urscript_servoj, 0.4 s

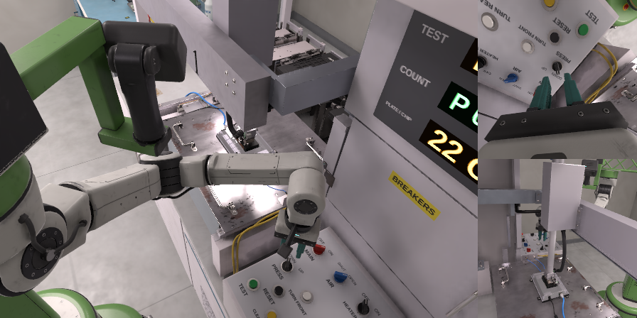R joints -90 57 76 93 -56 -103 -85, 692 312 66, 0 0 -100, -100 0 0, 28. Torso joints 580. Camera 672 -125 813, -19 67 -72, 96 29 2
servoj([-1.5740, 0.9878, 1.3270, 1.6226, -0.9852, -1.8022, -1.4764])
rq_move(179)
set_torso([0.580])

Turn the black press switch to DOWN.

halt
